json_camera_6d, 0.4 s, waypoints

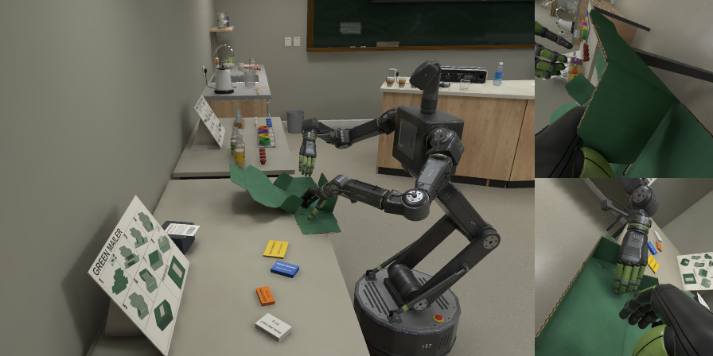R 189 -32 1919, -15 94 30, -2 30 -95, 57, tips 15 12 124, 21 83 125, 4 84 125, -12 86 122, -27 87 109. L 174 142 1752, -54 78 30, 11 42 -90, 89, tips 10 7 123, 18 -99 125, 4 -95 125, -12 -91 121, -27 -93 108. Base. Camera 1610, -1 -93 -38
{"right": {"position": [0.189, -0.032, 1.919], "rotation": [0.988, 0.149, 0.030, -0.016, 0.298, -0.955], "gripper": 0.057, "thumb": [0.015, 0.012, 0.124], "index": [0.021, 0.083, 0.125], "middle": [0.004, 0.084, 0.125], "ring": [-0.012, 0.086, 0.122], "little": [-0.027, 0.087, 0.109]}, "left": {"position": [0.174, 0.142, 1.752], "rotation": [0.834, 0.456, 0.311, 0.106, 0.421, -0.901], "gripper": 0.089, "thumb": [0.010, 0.007, 0.123], "index": [0.018, -0.099, 0.125], "middle": [0.004, -0.095, 0.125], "ring": [-0.012, -0.091, 0.121], "little": [-0.027, -0.093, 0.108]}, "base": [0.000, 0.000, 0.000]}

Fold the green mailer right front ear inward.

{"right": {"position": [0.236, -0.064, 2.000], "rotation": [0.983, 0.106, -0.150, -0.170, 0.213, -0.962], "gripper": 0.060, "thumb": [0.015, 0.009, 0.124], "index": [0.021, 0.084, 0.125], "middle": [0.004, 0.084, 0.125], "ring": [-0.012, 0.085, 0.122], "little": [-0.027, 0.088, 0.109]}, "left": {"position": [0.174, 0.159, 1.757], "rotation": [0.839, 0.452, 0.303, 0.108, 0.408, -0.907], "gripper": 0.074, "thumb": [0.015, 0.003, 0.125], "index": [0.021, -0.097, 0.125], "middle": [0.004, -0.095, 0.125], "ring": [-0.013, -0.091, 0.121], "little": [-0.027, -0.093, 0.108]}, "base": [0.000, 0.000, 0.000]}
